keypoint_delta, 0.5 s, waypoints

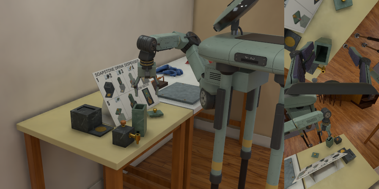R 21 514 1462, 0 99 17, 100 -1 2, 84. Base. Camera 718, 0 34 94, 100 0 0

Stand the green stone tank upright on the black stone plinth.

R463533453510498527507499488 B500500500
